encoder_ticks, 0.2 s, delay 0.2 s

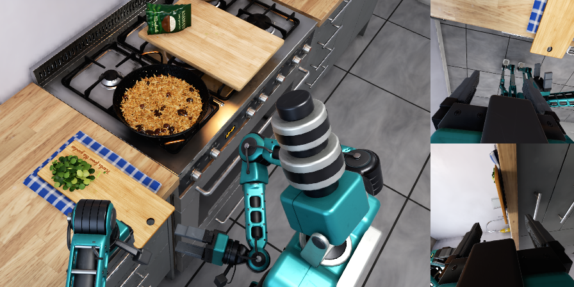R joints 63 6 -126 117 -38 -107 -162, 353 60 928, 94 34 -1, -1 0 -100, 94. L joints 110 60 -82 112 109 -109 56, 379 259 1130, 0 0 -100, 0 -100 0, 94. Torso joints 209. Camera 43 445 2038, 30 -50 -81, -82 -57 5
2763,2111,613,3383,1615,832,203,94,3298,2728,1112,3321,3293,810,2688,94,209

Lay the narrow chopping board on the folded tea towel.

done
